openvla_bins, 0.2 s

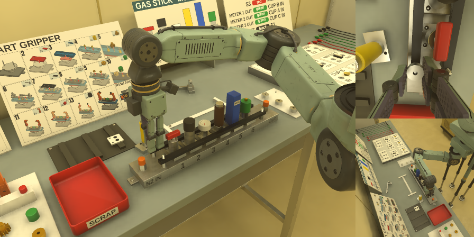R -66 57 738, 4 84 55, 61 42 -67, 22. Base. Camera 526, -4 -84 -55

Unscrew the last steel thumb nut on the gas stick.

128 128 128 128 123 125 27 128 128 128
